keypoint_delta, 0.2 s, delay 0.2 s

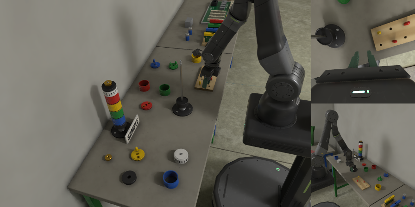R 163 818 979, -15 98 8, 54 1 84, 26. Base. Camera 911, -7 69 72, 99 10 0

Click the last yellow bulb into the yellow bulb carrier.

R467516564499501510508500504 B500500500
